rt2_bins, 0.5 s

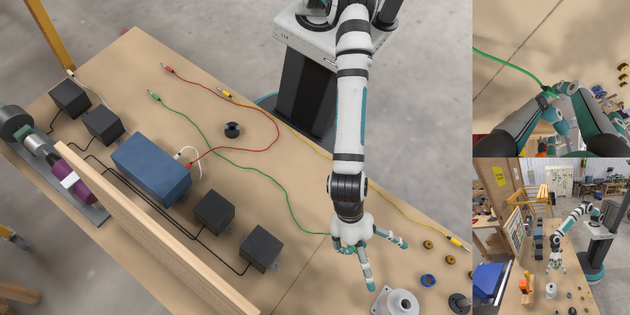R 621 497 63, 4 39 -92, 10 91 40, 158, tips 0 28 100, 13 -2 145, 69 95 129, -69 95 130, -12 -3 146. Base. Camera 1014 408 1008, -38 -29 -88, -63 78 1

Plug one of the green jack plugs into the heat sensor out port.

0 124 63 130 127 128 62 1 128 128 128 128 128 128 128 128 128 128 128 128 128 128 128 128 128 128
